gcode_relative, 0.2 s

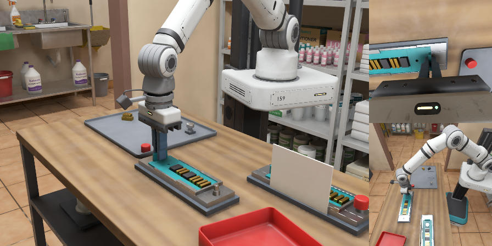R 431 -534 926, -1 0 -100, -94 -33 1, 5. Base. Camera 1274 -756 1316, -89 30 -34, 32 95 0

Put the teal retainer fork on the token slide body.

G91 G1 X0.2 Y0.3 Z-0.1 A0.1 B-0.2 C0.1 S17.1
